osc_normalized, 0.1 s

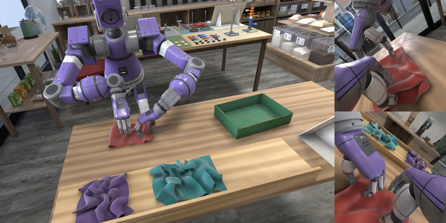R 485 -15 59, 0 0 -100, 100 0 0, 59, tips 15 10 124, 21 84 126, 4 84 125, -13 85 122. L 494 62 18, 1 -18 -98, 0 98 -18, 25, tips 15 -27 124, 21 -67 125, 4 -68 125, -12 -68 122. Base. Camera 1276 46 658, -81 14 -57, 22 97 -7

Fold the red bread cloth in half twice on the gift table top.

[0.000, 0.000, 0.000, 0.000, 0.000, 0.000, -0.24, 0.000, 0.000, 0.000, 0.000, 0.000, 0.000, 0.000, 0.000, 0.000, 0.000, 0.000, 0.000, 0.000, 0.000, 0.000, 0.036, 0.005, 0.007, 0.41, 0.000, 0.000, 0.000, 0.000, 0.000, 0.000, 0.000, 0.000, 0.000, 0.000, 0.000, 0.000, 0.000, 0.000, 0.000]
